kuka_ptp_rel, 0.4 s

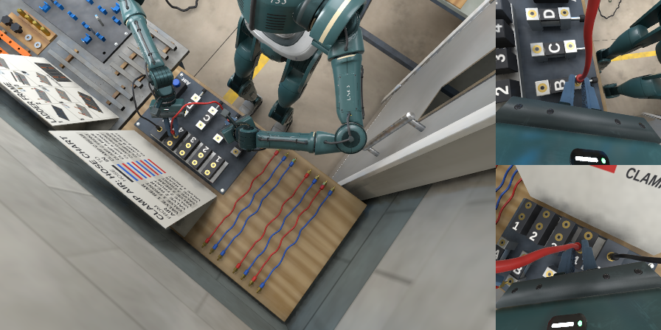R joints 67 37 -87 99 52 -49 31, 540 -59 104, 47 40 -79, 64 -77 -1, 14. L joints 67 46 -90 103 105 -56 -65, 381 76 83, -21 -58 -79, -94 35 0, 14. Torso joints 486. Base. Camera 640 366 1208, -15 -12 -98, -62 79 0

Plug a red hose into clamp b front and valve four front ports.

R: PTP_REL {A1 -0.03, A2 -0.04, A3 -0.01, A4 -0.11, A5 0.01, A6 0.06, A7 -0.05}
R: GRIP(0.0)
L: PTP_REL {A1 0.01, A2 -0.18, A3 -0.25, A4 0.06, A5 -0.45, A6 0.16, A7 1.01}
L: GRIP(0.0)
